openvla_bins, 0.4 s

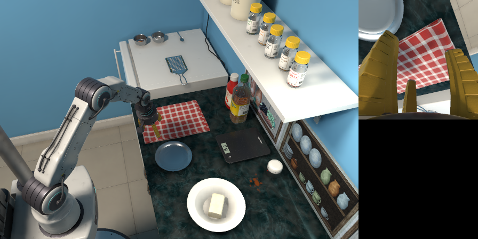R -118 38 1380, 14 52 84, -99 4 14, 76. Camera 1133, -2 -68 -73

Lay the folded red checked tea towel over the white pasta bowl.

94 99 159 129 97 80 190
